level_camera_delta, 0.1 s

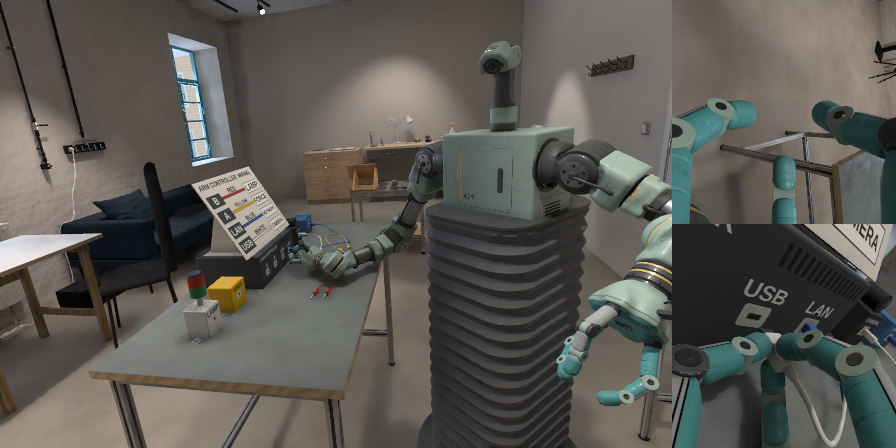R -201 496 1393, -68 6 73, 73 -5 68, 12, tips 0 -19 146, 10 -3 144, -12 -3 145. L 297 358 430, -72 62 -31, -57 -79 -25, 46, tips 0 31 147, 26 -15 146, -27 -15 146. Base. Camera 546, -2 27 96, 100 9 0

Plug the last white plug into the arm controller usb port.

R495501501499501497507t500505498i472494480m526495483 L500500500t500500500i499500500m500500500 B500500500
